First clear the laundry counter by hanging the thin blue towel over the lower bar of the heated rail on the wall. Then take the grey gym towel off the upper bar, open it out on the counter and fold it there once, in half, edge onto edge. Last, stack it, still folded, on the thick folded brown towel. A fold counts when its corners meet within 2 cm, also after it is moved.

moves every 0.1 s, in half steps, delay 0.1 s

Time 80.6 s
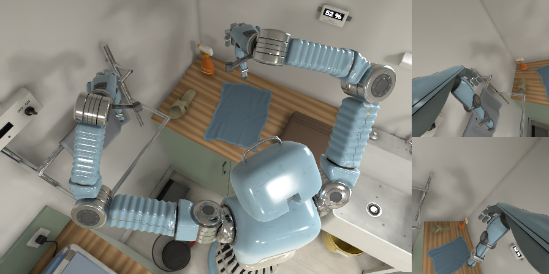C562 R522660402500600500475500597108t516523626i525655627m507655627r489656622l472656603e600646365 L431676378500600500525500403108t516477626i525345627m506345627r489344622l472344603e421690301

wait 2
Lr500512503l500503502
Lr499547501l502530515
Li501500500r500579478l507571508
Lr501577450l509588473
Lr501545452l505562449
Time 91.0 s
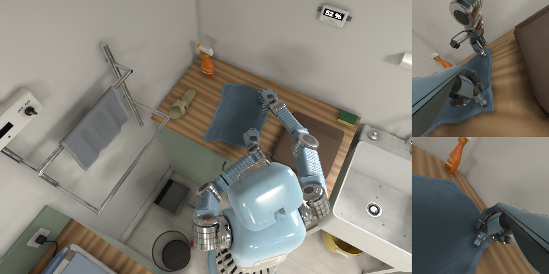C562 R575852495499600504487496599029t516561627i526606627m506607627r491563572l480561563e600784388 L555852430500600501501501400022t516430628i526389627m507392627r491437572l479439563e496811344

Ri500495500m500495500 Lt500502501i500505500m500505500
R503514497i500495500m500495500 Li499505500m500505500
Ri500495500m500495500 Li499505500m500505500
Ri500495500m500495500 Li499505500m500505500
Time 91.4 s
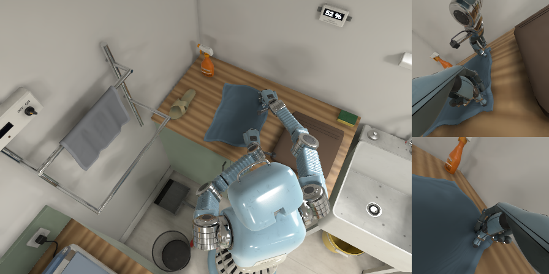C562 R575852495499600504487496599023t516561627i526601627m506601627r491563572l480561563e601784388 L555852431500600501501501400017t516428627i526393627m507397627r491437572l479439563e496811344

Ri500495500m500496500 Li500505500m500505500
Rt501497499i500495500m500496500 Li500505500m500505500
Ri500495500m500496500 Li500505500m500505500
Ri500495500m500496500 Li500505500m500505500
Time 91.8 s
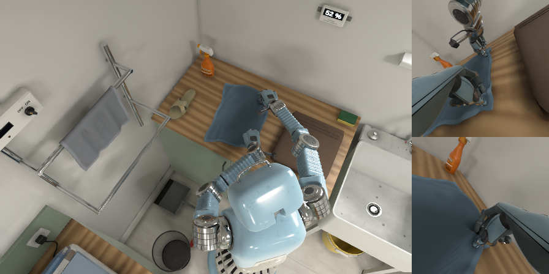C562 R575852494499600503487497599019t515559628i526595627m506595627r491563572l480561563e601784388 L555852430500600500501500400012t516429627i526397627m507402627r491437572l479439563e496811344

R504516499m500496500 Li500505500m500505500
Rt500507502i499498500m500499500 L497514499i500505500m500505500
Rt501525495i498495498m500495497r500500497l501500497 Li500505500m500505500
Rt502533490i497491496m499491495r500499496 Li500506500
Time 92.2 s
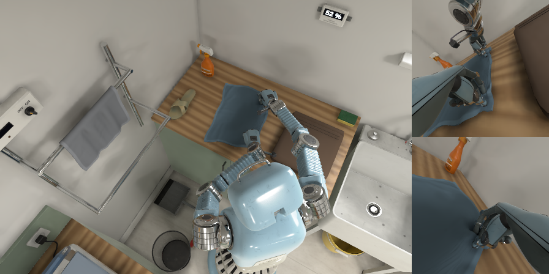C562 R575852495499600503487497599016t516558628i526590627m506591627r491563572l480561563e601784388 L555852430500600500501500400008t516429627i526402627m507407627r491437572l479439563e496811344

R504518500t503534487i496488495m499488495l501500496 Li499506500
Rr500500496l501500496 Lt501490498i498504499m499504499r500500499l501500499
Ri496491497r500500496 Lt502481494i497508497m498509496r500500496l501500497
Rr499500496l501500497 Lt502474491i496513495m498513494l501500496
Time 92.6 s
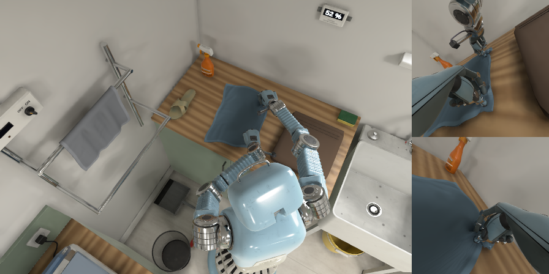C562 R575852494499600503487497599000t516571627i525587626m505588625r491562567l480561558e601784387 L555852431500600501501501400006t516429628i526404628m507409628r491437572l479439563e496811344

Ri497490497r499500496l500500497 Lt502476490i497514495m498515493r500500496
Rr499500496l500500497 Lr499500496l501500496
Rr500500496l500500497 Lr499500496
Rr500501497l500501497 Lr499500496l501500497
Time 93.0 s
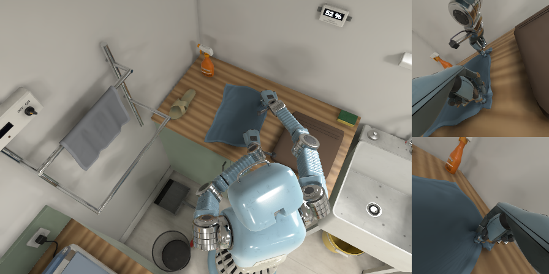C562 R575852494499600503487497599000t515571627i519587626m505587625r491561563l479561554e601784387 L555852431500600501501501400000t516422626i526406627m507407627r491437567l480439559e496811344

Lr500500496l500500497
Rr499502498l500501498 L497514497498500501500r500500496l500500497
Lr500500496l500500497
R505514502r499502499 Ll500499497
